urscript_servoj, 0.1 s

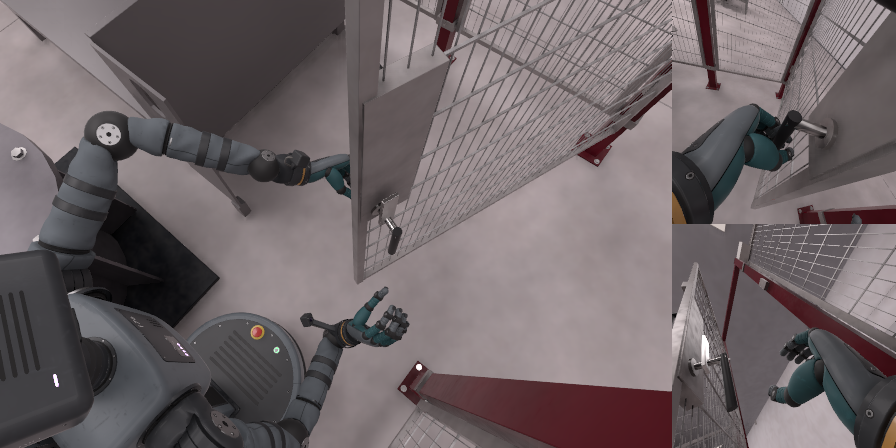R joints 3 19 -27 71 50 93 12, 434 -254 755, 87 -2 50, -41 -59 69, 52, tips 15 13 124, 21 80 126, 4 80 125, -12 81 122, -27 83 109. L joints 111 19 -128 87 -139 11 -30, 574 -76 813, 4 -82 -58, -99 -11 8, 5, tips 15 -37 124, 21 -57 125, 4 -56 125, -13 -63 124, -28 -60 109. Torso joints 515. Camera 293 -284 1576, 23 26 -94, 64 -77 -5
servoj([0.0570, 0.3349, -0.4661, 1.2404, 0.8709, 1.6262, 0.2170]) # right
rq_move(118) # right
set_thumb([0.015, 0.013, 0.124]) # right
set_index([0.021, 0.080, 0.126]) # right
set_middle([0.004, 0.080, 0.125]) # right
set_ring([-0.012, 0.081, 0.122]) # right
set_little([-0.027, 0.083, 0.109]) # right
servoj([1.9364, 0.3315, -2.2400, 1.5109, -2.4238, 0.1834, -0.5293]) # left
rq_move(242) # left
set_thumb([0.015, -0.037, 0.124]) # left
set_index([0.021, -0.057, 0.125]) # left
set_middle([0.004, -0.056, 0.125]) # left
set_ring([-0.013, -0.063, 0.124]) # left
set_little([-0.028, -0.060, 0.109]) # left
set_torso([0.515])

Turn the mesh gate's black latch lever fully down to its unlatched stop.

servoj([0.0568, 0.3346, -0.4667, 1.2428, 0.8699, 1.6257, 0.2158]) # right
rq_move(117) # right
set_ring([-0.012, 0.082, 0.122]) # right
set_little([-0.028, 0.082, 0.110]) # right
servoj([1.8605, 0.2595, -2.0815, 1.5585, -2.4170, 0.4076, -0.5306]) # left
set_middle([0.004, -0.057, 0.125]) # left
set_ring([-0.011, -0.040, 0.112]) # left
